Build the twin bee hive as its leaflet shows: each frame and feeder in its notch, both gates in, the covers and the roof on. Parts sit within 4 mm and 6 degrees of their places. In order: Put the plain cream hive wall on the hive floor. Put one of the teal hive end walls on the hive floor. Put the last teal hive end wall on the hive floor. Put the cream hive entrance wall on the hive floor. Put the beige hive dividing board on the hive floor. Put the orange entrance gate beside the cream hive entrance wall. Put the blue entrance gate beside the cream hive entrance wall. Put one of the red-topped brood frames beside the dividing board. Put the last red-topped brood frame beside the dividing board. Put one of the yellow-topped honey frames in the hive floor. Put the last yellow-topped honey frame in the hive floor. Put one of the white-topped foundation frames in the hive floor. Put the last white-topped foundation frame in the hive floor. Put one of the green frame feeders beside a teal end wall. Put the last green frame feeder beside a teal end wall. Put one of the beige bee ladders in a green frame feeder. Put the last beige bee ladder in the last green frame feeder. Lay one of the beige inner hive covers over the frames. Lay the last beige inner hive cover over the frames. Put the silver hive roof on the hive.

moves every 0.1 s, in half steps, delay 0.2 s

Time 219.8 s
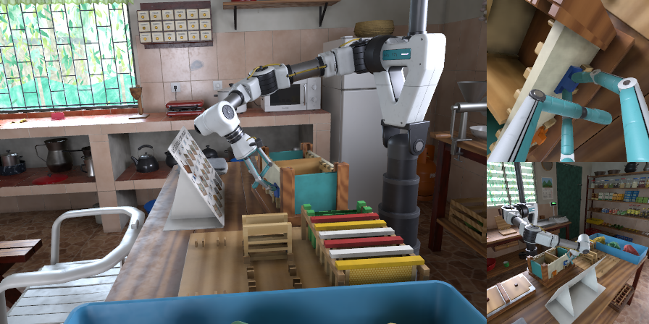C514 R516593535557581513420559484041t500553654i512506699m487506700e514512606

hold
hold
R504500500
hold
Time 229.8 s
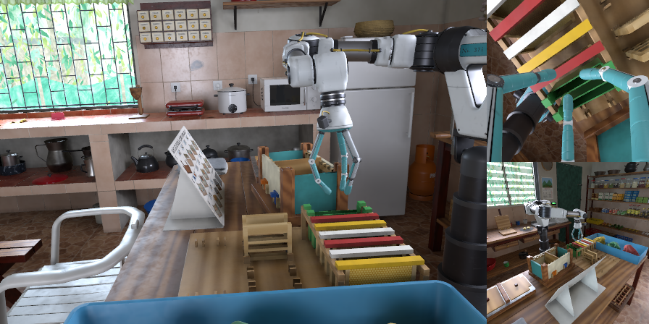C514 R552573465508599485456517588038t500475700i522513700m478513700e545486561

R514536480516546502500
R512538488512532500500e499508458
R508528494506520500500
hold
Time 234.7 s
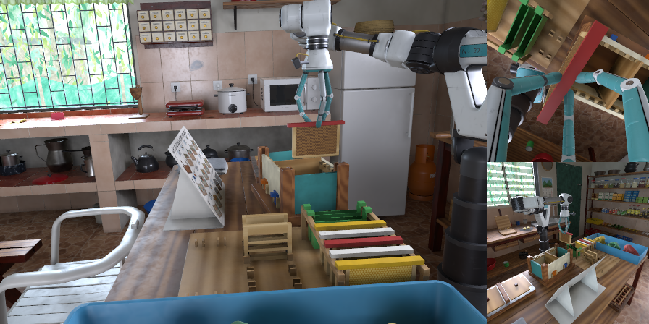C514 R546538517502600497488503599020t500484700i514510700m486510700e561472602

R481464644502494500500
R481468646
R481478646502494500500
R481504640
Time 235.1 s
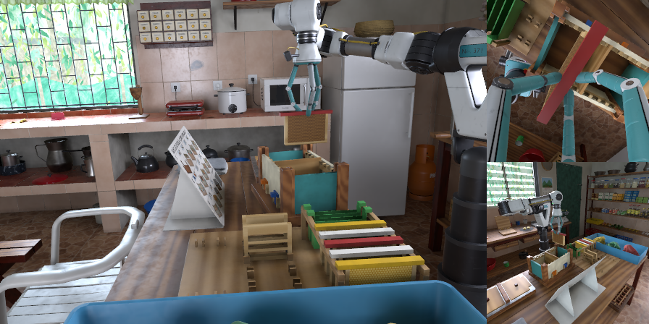C514 R542532540502600497485503599020t500484700i513510700m487510700e573478618

R481532628502496500500
R486564598502496500500
R490584568
R497584538
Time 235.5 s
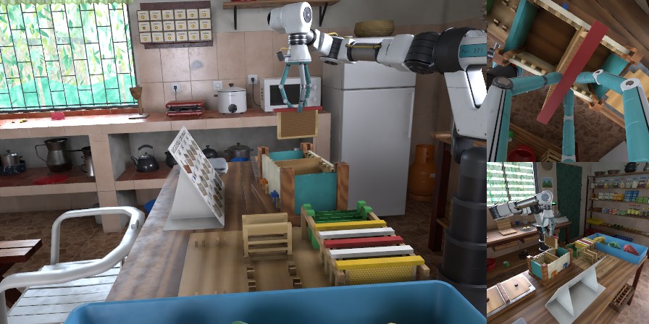C514 R539534562503600497483503598020t500484700i513510700m487510700e586485630

R502570516
R504544504
hold
hold
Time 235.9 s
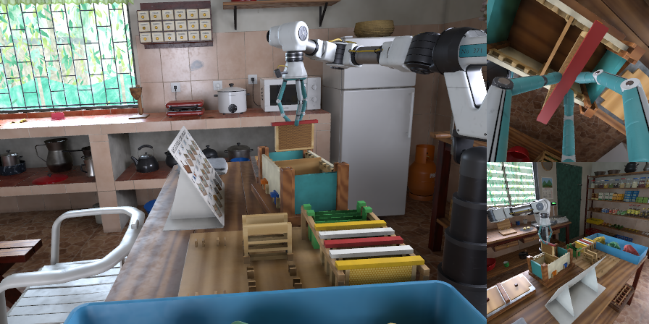C514 R538547569503600498482502598019t500484700i513510700m487510700e593490635

hold
hold
R502520498498500500500
R502546498496500500500
R502576500
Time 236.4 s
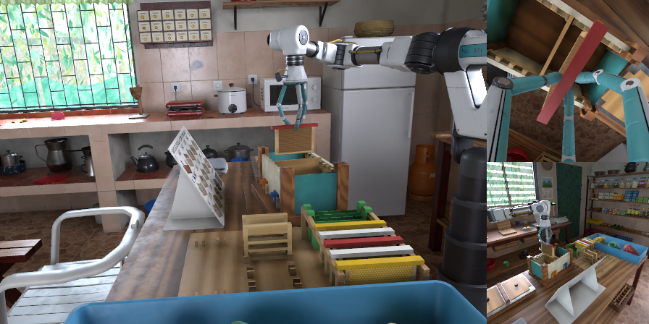C514 R538549569503600498482502598019t500484700i513510700m487510700e594491635

R504592502496500500500
R504598502498500502500
R504596502498500504500
R504582500498500508500
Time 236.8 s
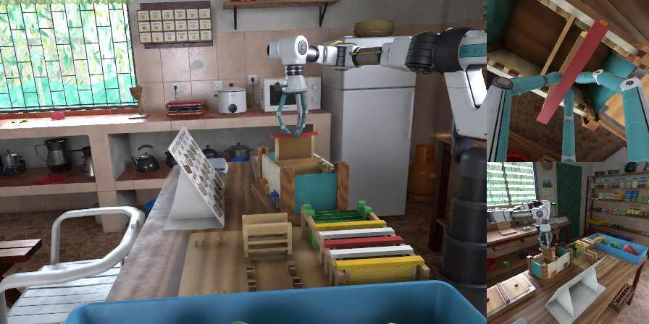C514 R537558569503600497482504598019t500484700i513510700m487510700e595492636

R504564500498500508500
R504538498498500508500
R502518498
hold
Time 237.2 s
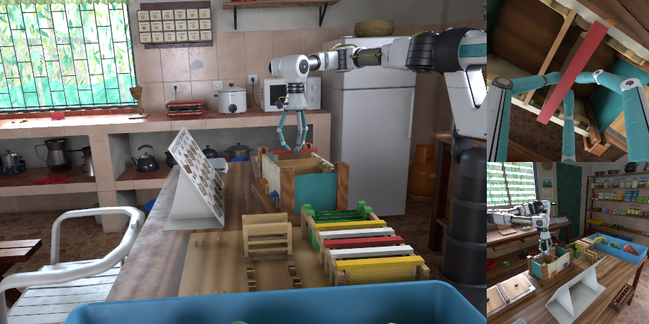C514 R537573569501600496482504598019t500484700i513510699m487510700e597494637

hold
hold
hold
R504498498
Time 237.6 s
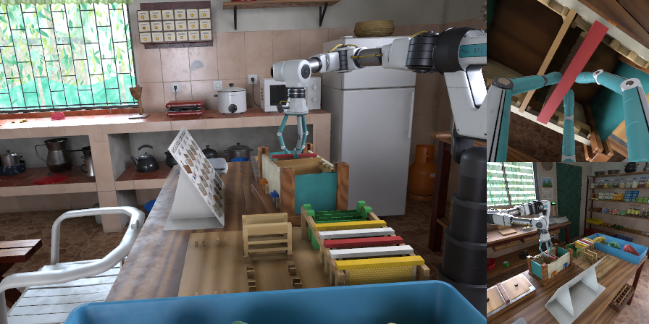C514 R537576569499600495481505598019t500484700i513510699m487510700e598494638

R506502496
R506506496
R504508496
R504506496
R506504498
R506502498500500496500
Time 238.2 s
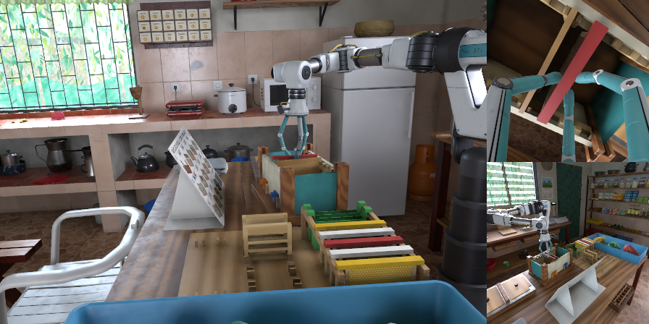C514 R537577569499600495481505598019t500484700i513510699m487510700e598494638

R506502498502500494500
R502502498502500492500
hold
R502500498500500496500
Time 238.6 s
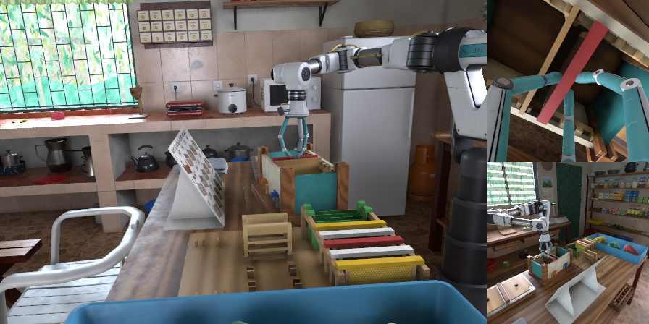C514 R538578569500600495482505598019t500484700i513510700m487510700e597494637

hold
hold
hold
R498498502496500500500t500501500i500499500m500499500
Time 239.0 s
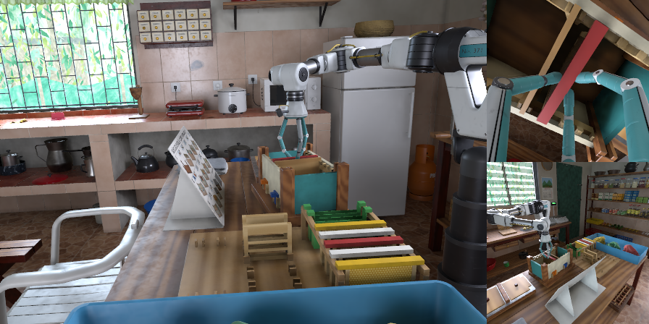C514 R538578568503600496482505598019t500484700i513510699m487510700e596494636

R496496506490500498500t500499500i500500501m500500501
R496496510478500496500i501500500m499500500
R496494510468500493500t500500499i502500500m499500500
R498494512460500493500t500499499i502501499m498501499
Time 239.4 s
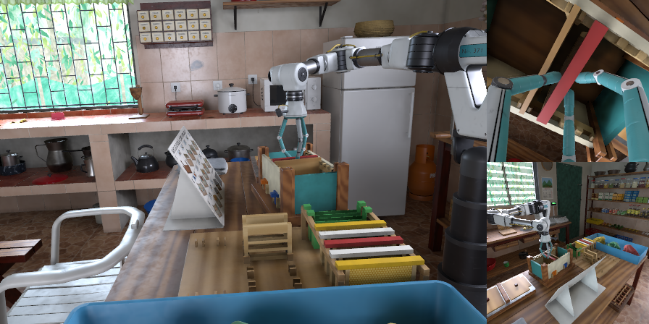C514 R538578569503600494482507598022t500482701i514510700m486511700e596494637

R500494512454500493500t500498500i503501500m497501500
R500496512454500493500t500495500i505502500m495501500
R500496510456502493500i504500500m497500500
R500496502470502495500t500499499i501499500
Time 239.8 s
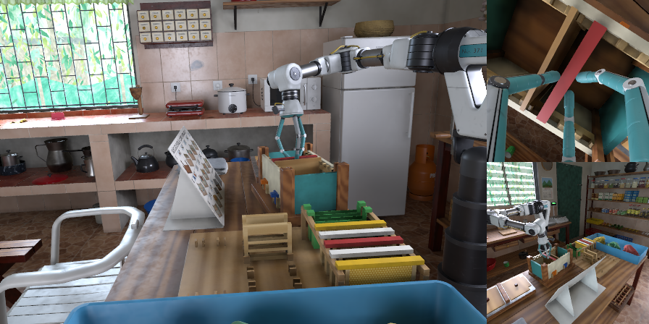C514 R537578569508597475482526595026t500480700i516511699m484511700e603495640

R502498494
R502498488
R506498484498500500500
R506498482m500499500
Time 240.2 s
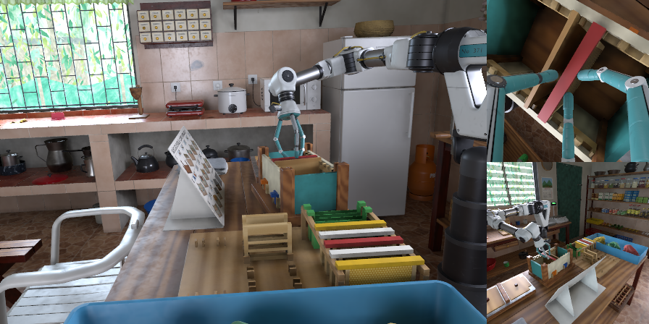C514 R537577569511590458484544589032t500478700i519511700m481512700e608496642

R506496480
R506496480
R504496480
R504494484
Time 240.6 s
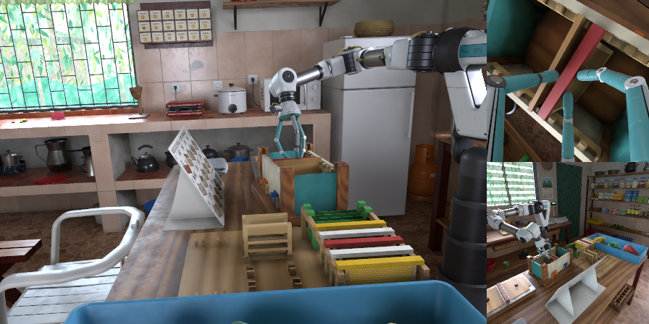C514 R537577567511590457484544588031t500478699i519511700m481511700e607496642

R504492488i501498500
R504486492
R504478496i501496500m500495499
R504462494512498502500i501495499m500494499
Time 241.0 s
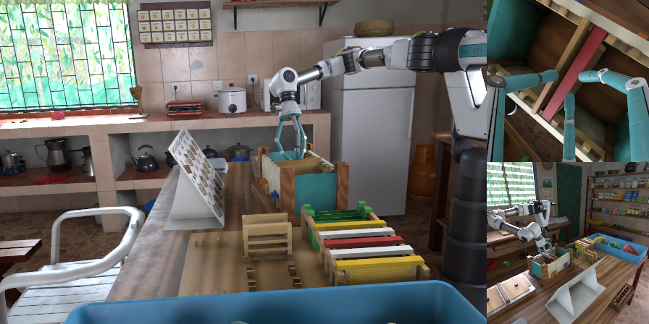C514 R538577565511590457484544588033t500478699i518514700m481514700e607496641

R504454490524498505500i501494499m500494499
R502460490524500505500i500497500
Ri499501500m500501500
R502488500m500502500
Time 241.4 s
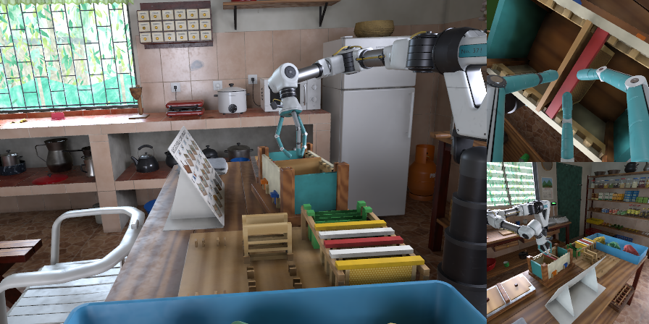C514 R538573565510592461483540590031t500478699i520509699m481509699e606495641

R504494502504500500500
hold
hold
R502498498
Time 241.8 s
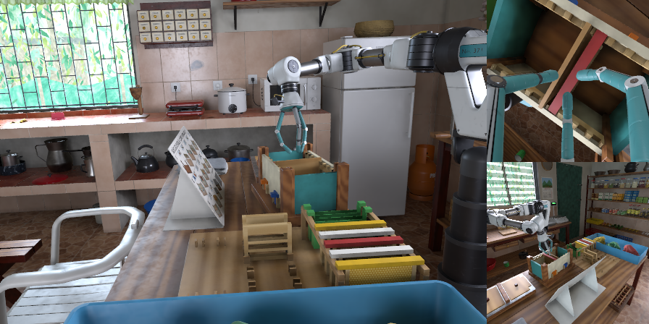C514 R538570565509594467483534593031t500478699i519510699m481510699e604495640

hold
R502496496t500497500i503502500m497502500
R504484488t500496500i504503500
R507472472
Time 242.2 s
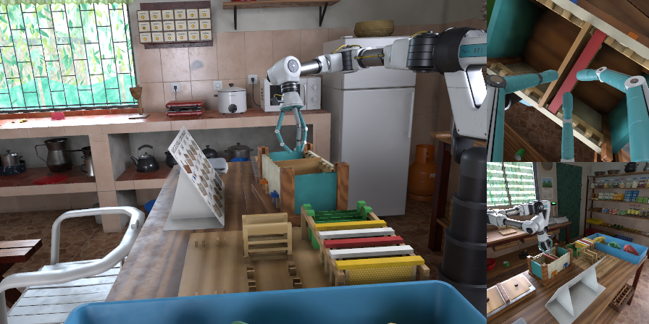C514 R538570565509594468483533593031t500478699i519510699m481511699e604495640

R511474440504502502500t500499500
R516486408506502502500
R521498380508504502500
R523506364508504502500
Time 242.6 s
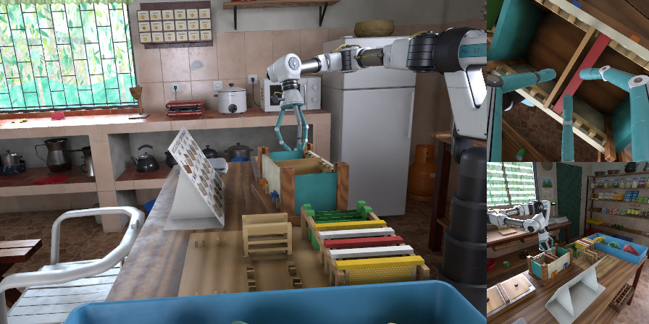C514 R538568563509594468483533593039t500474699i522513699m478512699e602494640

R523508358508504502500e401486442
R525512357508504502500
R525510359508504502500
R527512359508504502500
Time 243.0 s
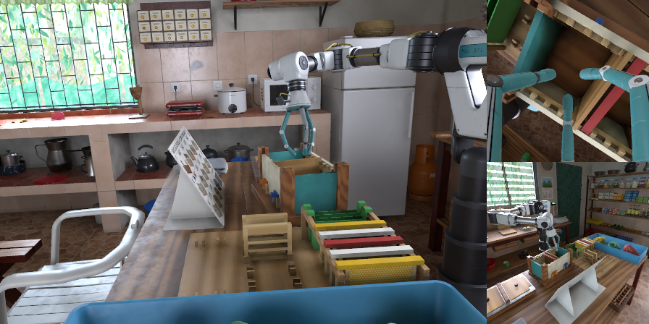C514 R541568543507596473485528595039t500474699i523513699m478512699e589493633

R525510359508504502500
R523510356508504502500
R521510356510504502500
R521510356510504502500
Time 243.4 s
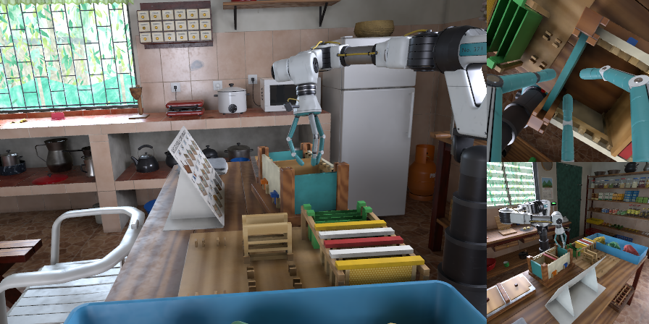C514 R544570521506597477487523596039t500474699i523513699m478512699e571491618

R521508356508504502500
R523508354508504502500
R523508352508504502500
R523510352508504502500
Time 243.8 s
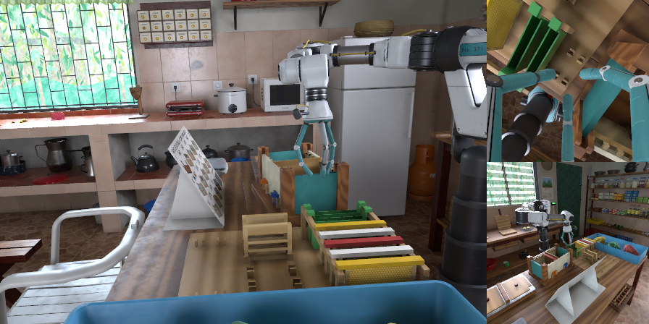C514 R547572499505598483489518598039t500474699i523513699m478512699e555491596

R523510354508504502500
R523510358508504502500
R525508361508504502500
R523508358508504502500e494454338
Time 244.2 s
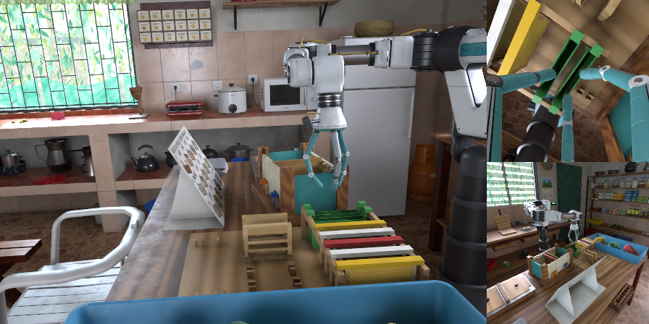C514 R549574479504599487490514599039t500474699i523513699m478512699e546492571

R525510359508504502500
R523508358508504502500
R523510368508504502500
R521512382506504502500
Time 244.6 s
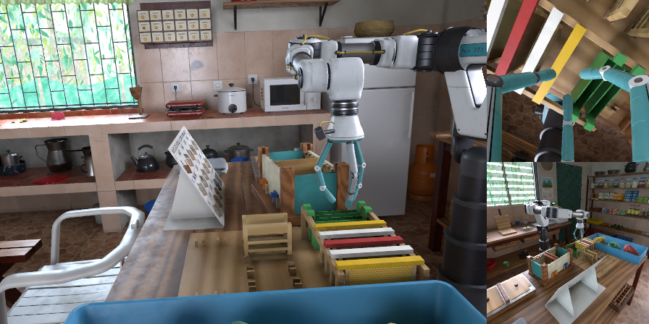C514 R553576454503600492492508599039t500474699i523513699m478512699e544488544

R516520412
R513526442502502502500
R509522472
R504514488
